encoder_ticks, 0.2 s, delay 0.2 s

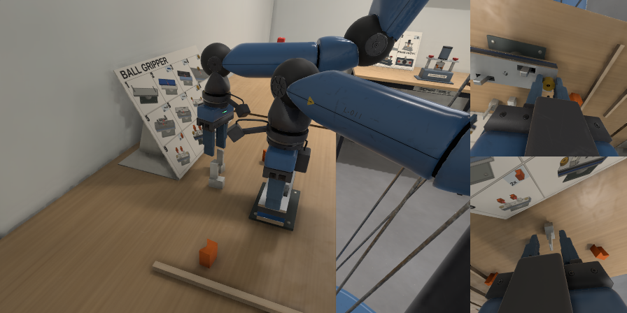R joints -13 15 70 0 -85 27, 511 -119 73, 0 0 -100, -25 -97 0, 42. L joints -35 -10 103 -1 -93 -144, 319 51 92, 0 1 -100, -1 100 1, 25. Torso joints 838. Base. Camera 292 459 426, 23 -82 -52, -95 -30 6
1905,2216,2849,2048,1080,2358,42,1650,1934,3216,2041,988,407,25,838,0,0,2048

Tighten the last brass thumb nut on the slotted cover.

1905,2215,2849,2048,1080,2358,42,1650,1934,3215,2041,988,408,39,838,0,0,2048
